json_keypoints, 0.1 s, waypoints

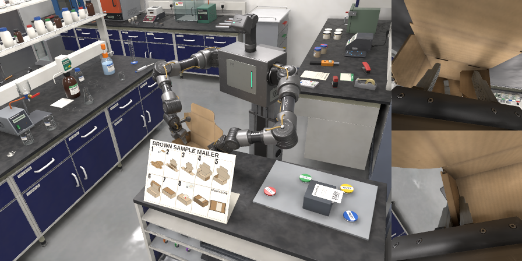R 471 -156 916, -35 -6 -94, 1 100 -6, 12. L 485 57 919, 0 -70 -71, 100 1 0, 66. Base. Camera 1415 1117 1995, -53 -65 -54, -73 68 -9
{"right": {"points": [512.1, -148.7, 1028.2, 470.6, -171.5, 916.9, 470.8, -140.0, 914.8]}, "left": {"points": [484.5, 142.0, 1004.1, 528.1, 57.8, 918.9, 441.8, 57.1, 919.0]}, "base": [0.0, 0.0, 0.000]}

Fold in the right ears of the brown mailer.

{"right": {"points": [512.9, -149.0, 1020.9, 471.2, -171.8, 909.8, 471.3, -142.9, 907.6]}, "left": {"points": [485.8, 136.3, 1003.7, 529.2, 52.6, 917.8, 442.9, 52.4, 917.8]}, "base": [0.0, 0.0, -0.001]}
